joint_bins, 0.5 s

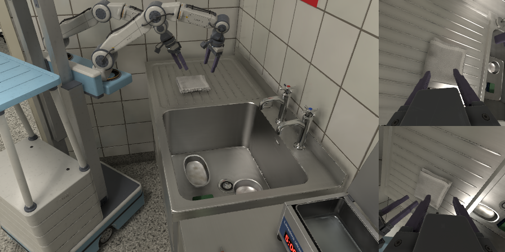R joints 58 46 59 15 87 -36, 601 -581 1051, 12 29 -95, -39 -86 -32, 57. L joints -61 54 55 1 44 38, 605 -416 999, 21 -40 -90, -42 -86 29, 59. Torso joints 717. Camera -614 -1267 1690, 67 45 -59, 56 -83 1

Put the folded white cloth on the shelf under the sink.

133 122 139 137 120 168 191 129 115 160 102 93 97 196 128
